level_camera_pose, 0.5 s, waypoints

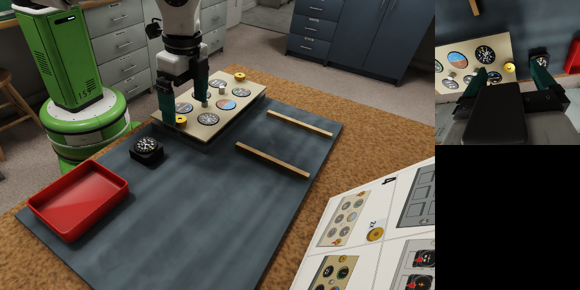R -55 319 483, 0 100 0, -55 0 -83, 94. Camera 421, 2 66 75, 100 -4 0
R486580371500600500445500417094

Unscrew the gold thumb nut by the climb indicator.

R486583371
